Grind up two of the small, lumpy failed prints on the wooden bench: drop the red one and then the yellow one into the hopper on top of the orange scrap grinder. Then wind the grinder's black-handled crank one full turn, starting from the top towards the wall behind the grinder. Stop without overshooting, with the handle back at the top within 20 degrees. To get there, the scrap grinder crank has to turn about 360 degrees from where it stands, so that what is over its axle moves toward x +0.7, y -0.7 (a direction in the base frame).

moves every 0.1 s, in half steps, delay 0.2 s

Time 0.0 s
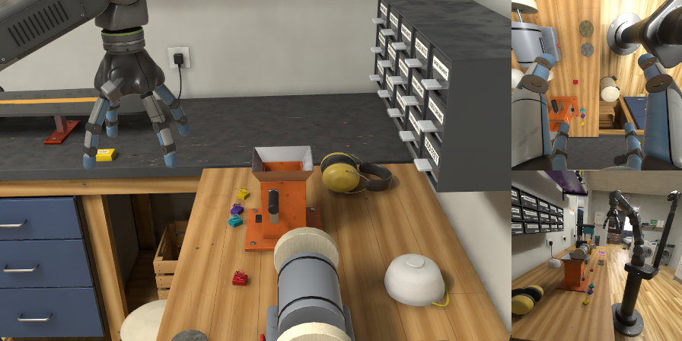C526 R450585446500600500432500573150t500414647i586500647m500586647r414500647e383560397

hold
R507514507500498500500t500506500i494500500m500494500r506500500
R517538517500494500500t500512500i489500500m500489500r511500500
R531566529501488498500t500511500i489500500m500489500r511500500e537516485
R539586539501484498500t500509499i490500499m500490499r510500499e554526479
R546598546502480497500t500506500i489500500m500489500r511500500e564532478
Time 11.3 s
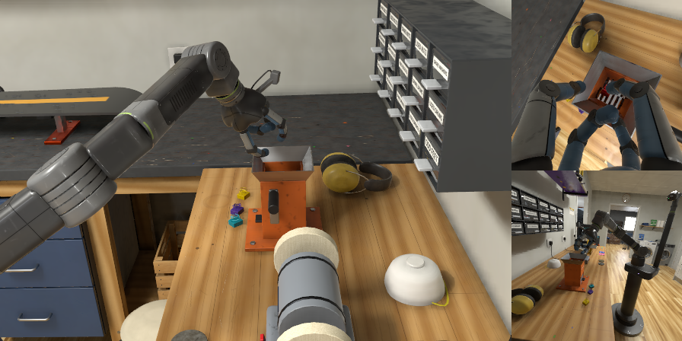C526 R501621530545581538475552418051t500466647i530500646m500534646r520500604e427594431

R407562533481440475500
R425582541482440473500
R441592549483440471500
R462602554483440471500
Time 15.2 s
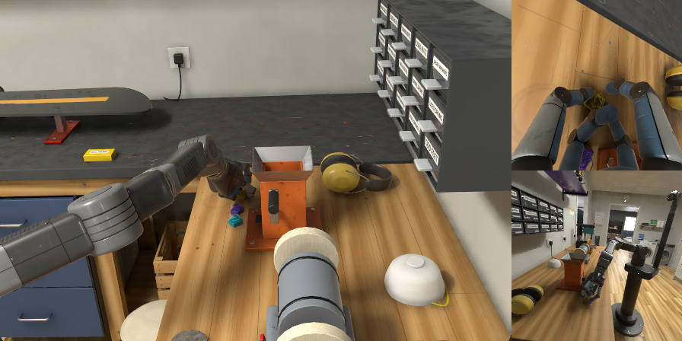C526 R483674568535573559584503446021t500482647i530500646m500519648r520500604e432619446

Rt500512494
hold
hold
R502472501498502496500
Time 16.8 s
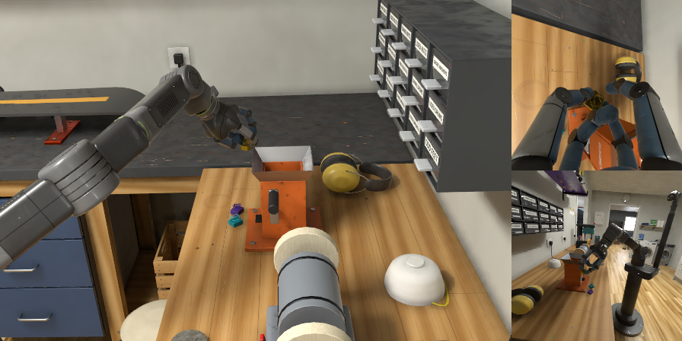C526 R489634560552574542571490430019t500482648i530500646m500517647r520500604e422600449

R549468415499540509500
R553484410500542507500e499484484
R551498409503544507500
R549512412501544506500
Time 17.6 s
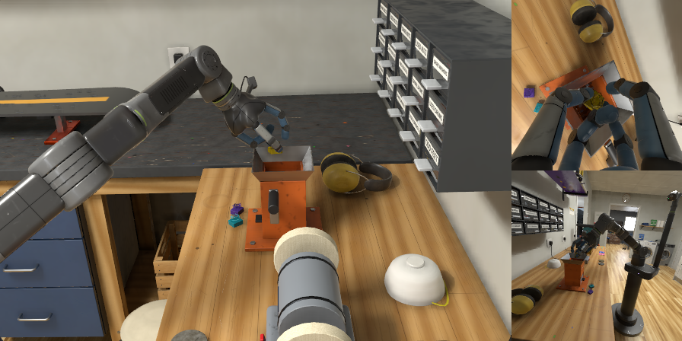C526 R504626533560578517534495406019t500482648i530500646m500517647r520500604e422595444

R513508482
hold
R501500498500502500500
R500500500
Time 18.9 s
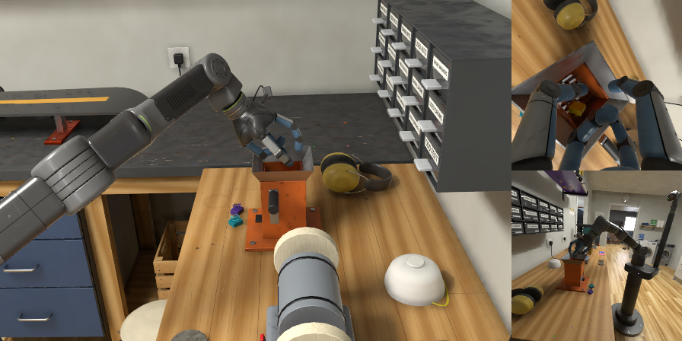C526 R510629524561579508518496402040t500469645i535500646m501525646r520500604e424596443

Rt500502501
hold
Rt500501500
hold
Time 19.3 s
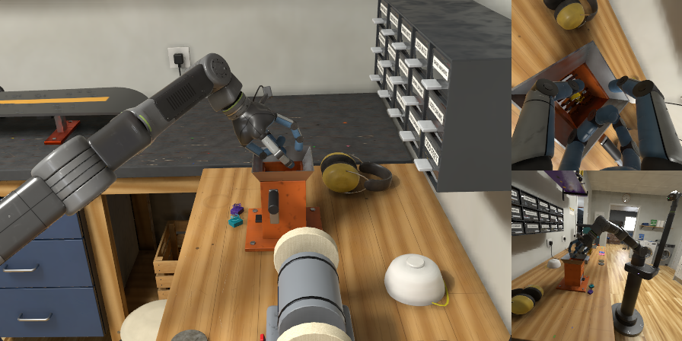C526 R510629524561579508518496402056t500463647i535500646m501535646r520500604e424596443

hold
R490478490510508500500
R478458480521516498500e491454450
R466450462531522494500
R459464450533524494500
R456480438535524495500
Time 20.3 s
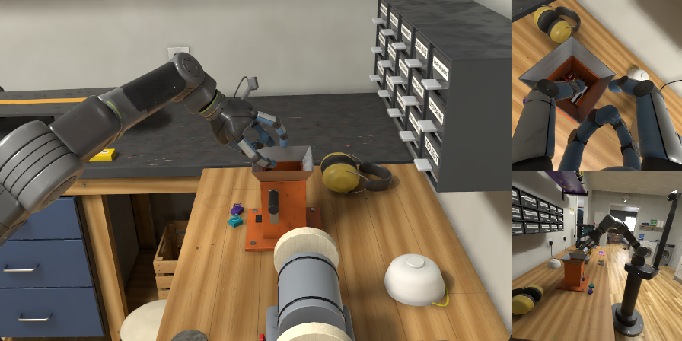C526 R502621513567573516500521402055t500464647i535500646m501536646r520500604e419582421

R475526438537524499500
R481534440539522500500
R486542444539522500500
R499550448539520500500
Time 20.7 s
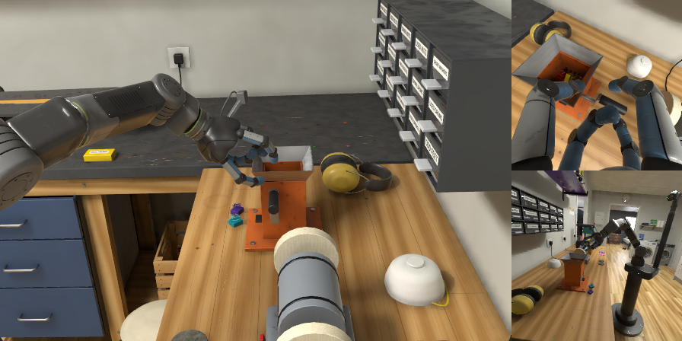C526 R496624501571566522486545412055t500464647i535500646m501536646r520500604e411573407

R510556458539520500500
R528560471539520503500
R538560487538518502500
R543552498532514503500
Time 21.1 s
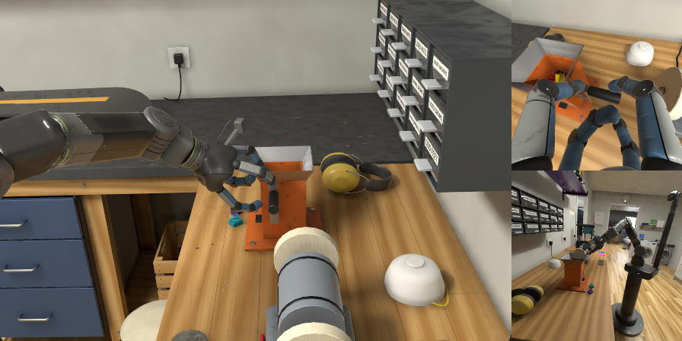C526 R496633493574560528476564427055t500464647i535500646m501536646r520500604e405570399

R537540506524510500500
R525522505516508501500
R515512503
R506504502504502501500
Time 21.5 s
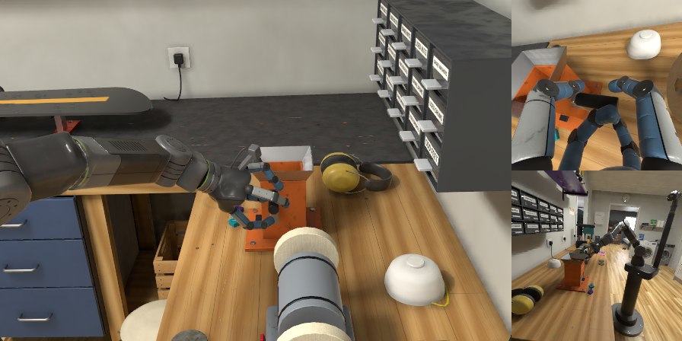C526 R503641493576556533469576442055t500464647i535500646m501536646r520500604e411575397

hold
hold
hold
Rt500506500i490500501m499490501
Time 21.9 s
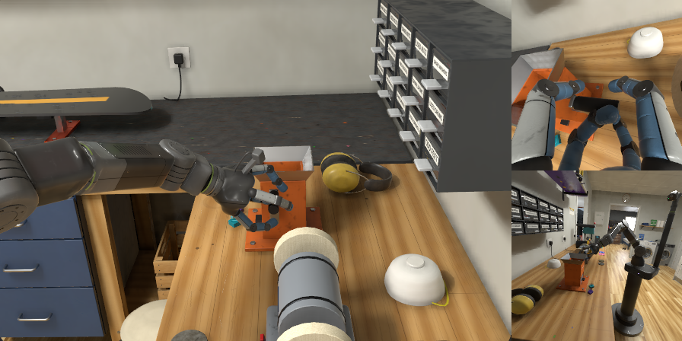C526 R504642493576555533468577445055t500464647i535500646m501536646r520500603e413577397

Ri492500502m499492502r499501501
Ri487500498m500487498
Ri485500496m500485496r499501502
Ri484500494m500484494
Ri486500495m500486495
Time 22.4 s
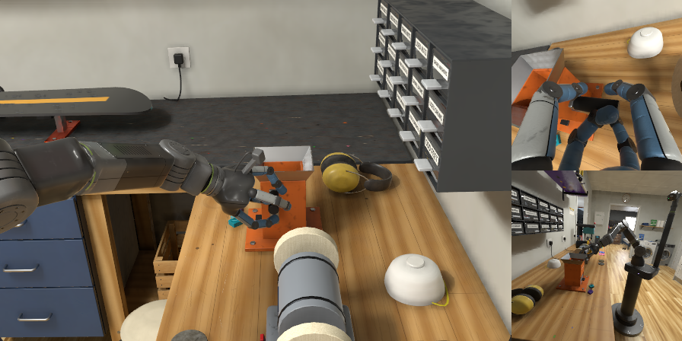C526 R504642493576555533468577445042t500470647i527500648m500528648r520500603e413577397

Ri487500495m500487495
Ri486500493m500488495
R502500501i486501493m500488495r500500502
Rr500500501
Rr501501501
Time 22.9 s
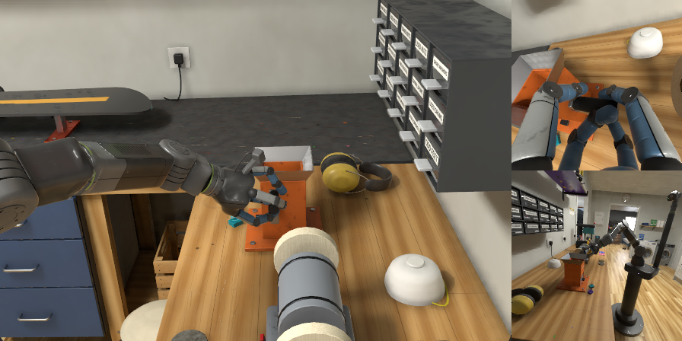C526 R504642493576555533468577445026t500470647i515499644m500512643r520500604e413577397

hold
Rr502502501
hold
R506500502
R514500500501500503500
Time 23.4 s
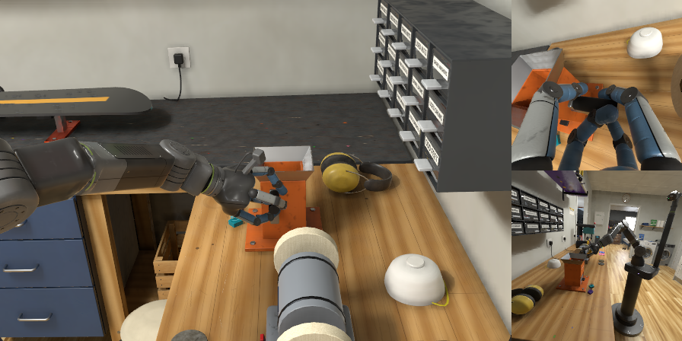C526 R504642493576555533468577445025t500470647i515499644m499511643r521500604e413577397

R529504501500500507500
R540508499501500513500
R551516497500500517500
R557524496501500523500r496500503
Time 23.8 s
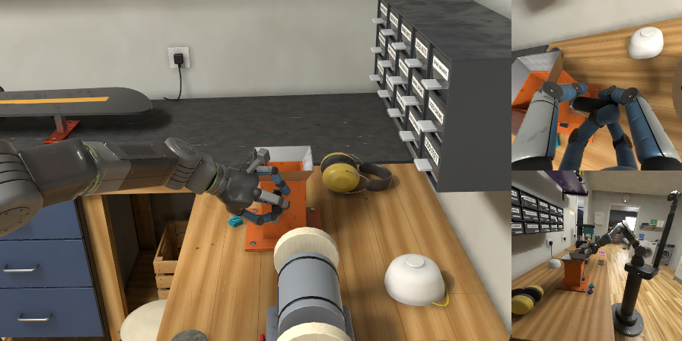C526 R507642493575557533466576445025t500470647i514501644m499511643r522500602e414578398

R557534496502500526500r494501506
R553544493501500530500r492502509
R545552495503500531500i491498495r492504514
R537562496503500534500i493498496r492506514
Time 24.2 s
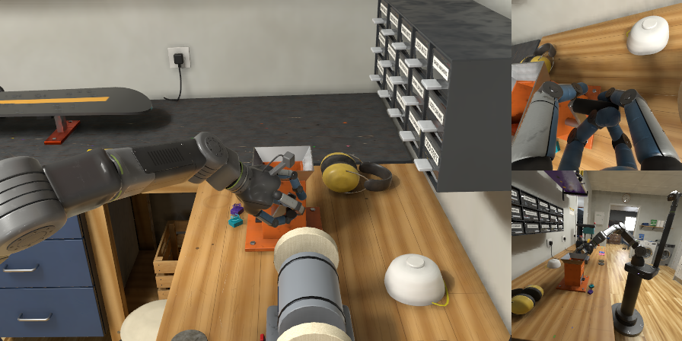C526 R515646493567566533457571445023t500470647i511502643m498509642r522498597e420584398

R526568498502500536500m503492495r492507514
R512574501501500537500
R496578502501500537500
R486574500502500536500
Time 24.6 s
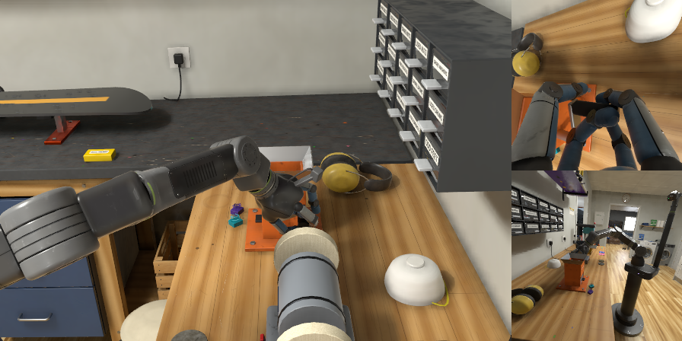C526 R520654492553578534443562446023t500470647i509501642m497509643r521498598e429596400

R476572500502500536500e521542512
R468566500500500534500m501494496r500501506
R460560501502500533500m500498499r502499503
R452554503500500532500r505496500
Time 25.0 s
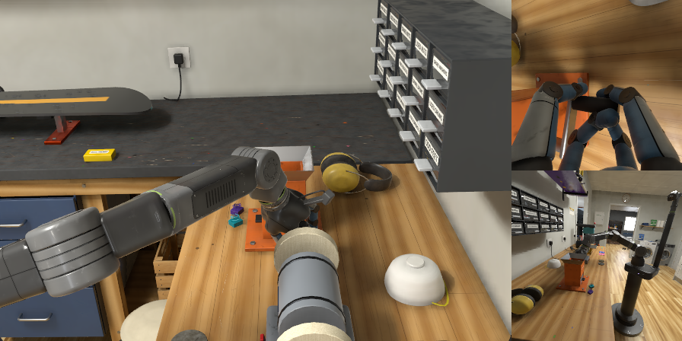C526 R517665493535587535432549446019t500470647i513496644m500505640r518502601e434605403

R444544503502500528500t500502499m500493496r505496500
R437532503501500527500t500504498r504498502
R433518502500500522500t500508496r502501504
R430504503500500514500
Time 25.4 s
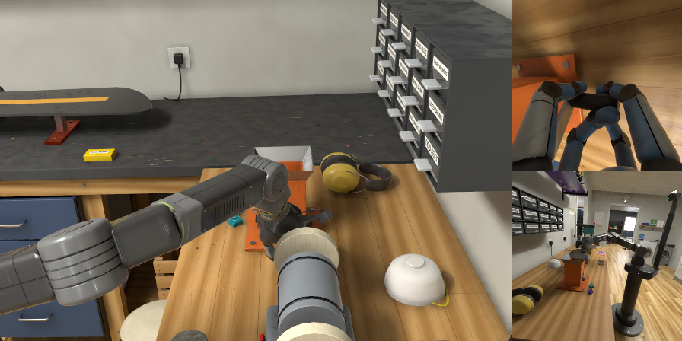C526 R510673493519591535424537446018t500468648i517492645m500502638r522497598e436610404

R430492503502502508500t500506498r494507508
R432478504501502503500t500509498m502495497r493507509
R436464504t500511497m504494496r493507507
R442452503t500513496i486505493r493505507
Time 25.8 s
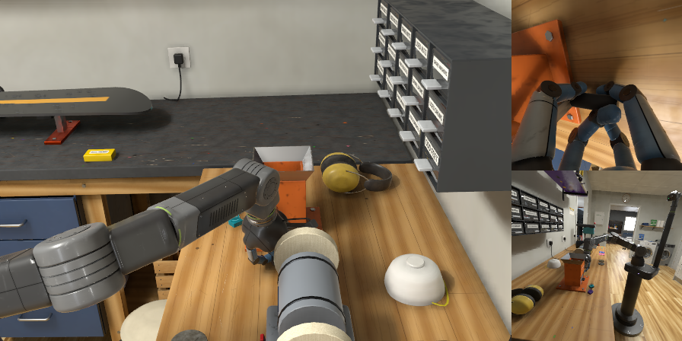C526 R501675493511593535421530446018t500468647i517493645m497502639r524499600e435610401

R452442503t500512495r494501505
R460434501i486501493r497495504e474452485
R470428501
R480426501501500496500
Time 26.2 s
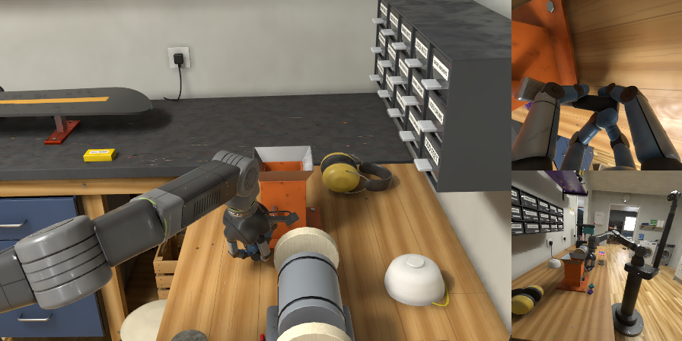C526 R490670493510593535421529446017t500474646i516498645m495507641r515505607e432605397

R490428500t500492502r505499495
R502428501501500496500t500487503i487499493m508486492
R514430500501500496500t500483503i486500492
R528432498t500495501
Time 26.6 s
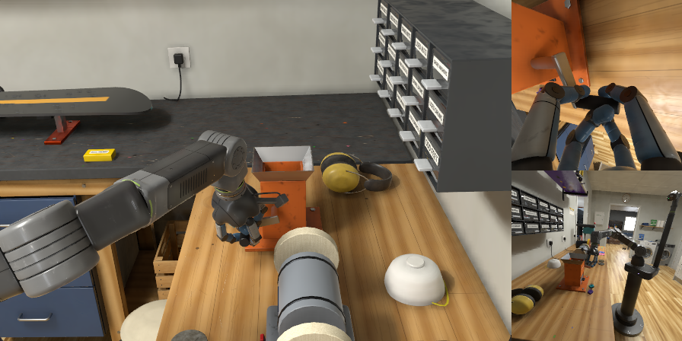C526 R486659494511593535421530446022t500473646i518497647m493510643r517500607e429598395

R538438497501500496500t500502499i486503492
R547446499t500508499i494504497m510478487
R558456494499502494500t500505500
R566466492t500502500i496501498
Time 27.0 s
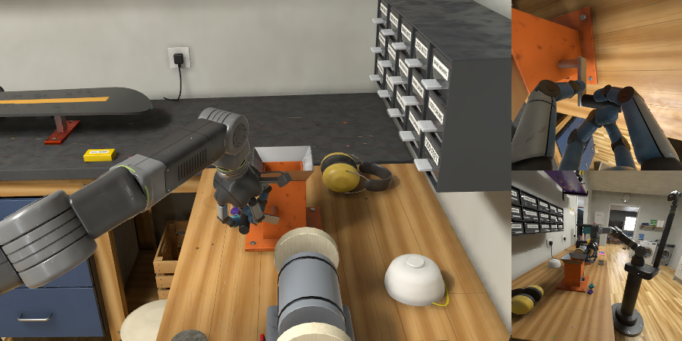C526 R489648494512593536422531446038t500466647i509495641m490520647r520500604e428596397

R569480492
R500502500500500500500
hold
hold
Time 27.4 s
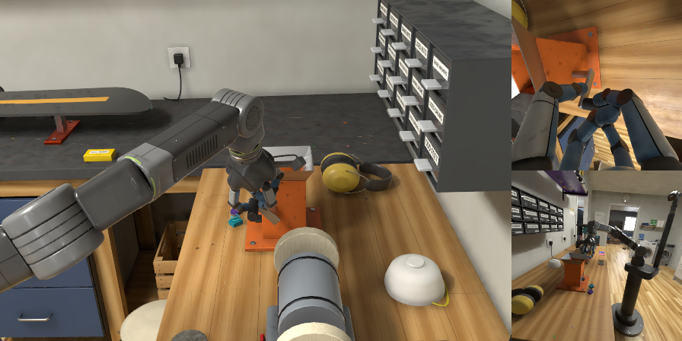C526 R496641493512593536422531446035t500470647i505497640m483521645r520500604e429596402

Ri492511496m511485493
Ri490512495
hold
hold
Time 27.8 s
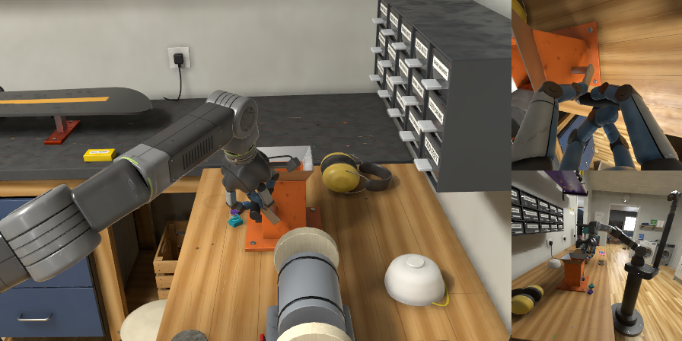C526 R493642494512593536422531445025t500470647i510489641m490511643r520500604e429596400

R516518499498502499500
R530524499498504499500
R540520499i490511495
R547516499499502497500i496506499m514481490
R549516500499502497500
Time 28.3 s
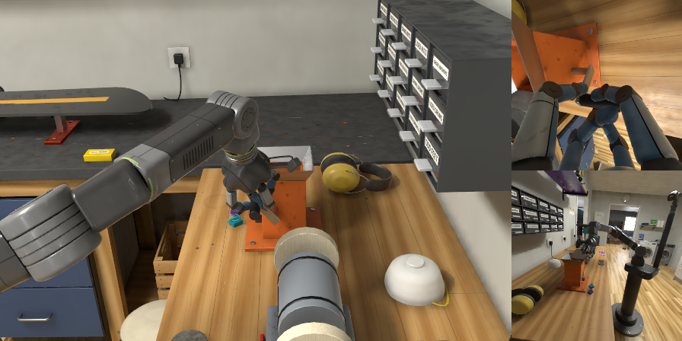C526 R493642494513593536422532446026t500470647i509490641m488512643r520500604e429596401

R544518499
hold
hold
hold
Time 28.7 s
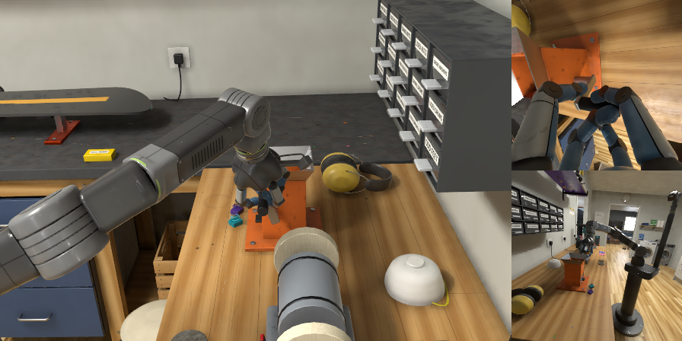C526 R499641493513592536422532446026t500470647i507492640m483512640r520500604e430598404

hold
R506518499i490511496m515491497
hold
hold
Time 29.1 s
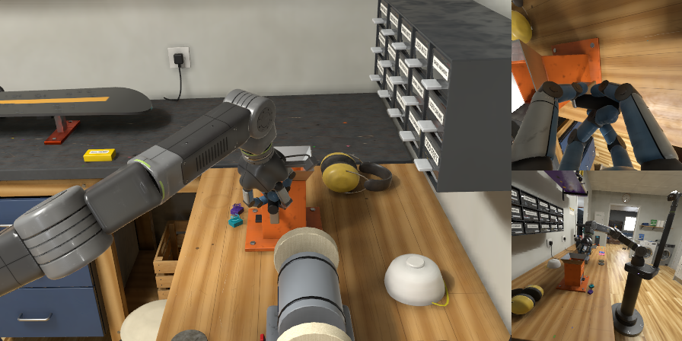C526 R502641494514592536422533446017t500470647i514485643m487503636r520500604e431599405

Rt500495500i494507498m509497500
Rt500486499i508500499m500509501
Rt500484499m500508500
Rt500494500i508501499m500508500
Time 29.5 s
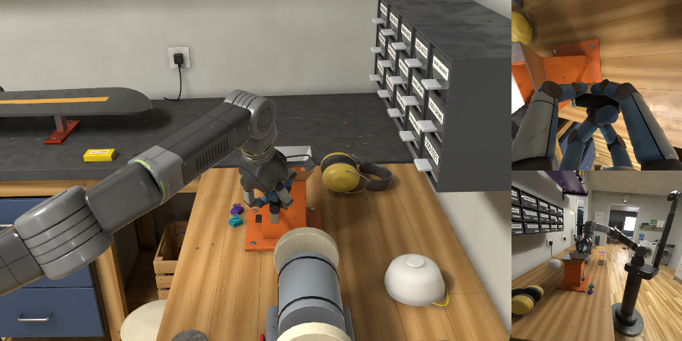C526 R502642494514592536422533447016t500470647i514485643m487502636r520500604e431599405

Rt500503500i508502499m501509501
Ri510502500m501511503
Rt500504500i511501501m500513504r501500501
Ri512500502m500513504r501500502
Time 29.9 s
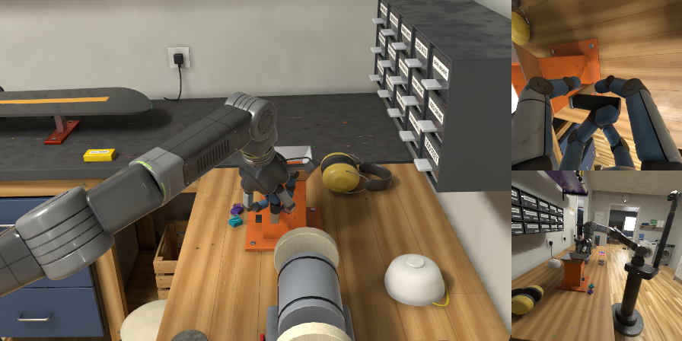C526 R502643494514592535422532447036t500458646i523486642m488510636r520500603e431599405

Rm500513503
Rm500513503r500501503
Rm500513502r499501502
Rr498502502
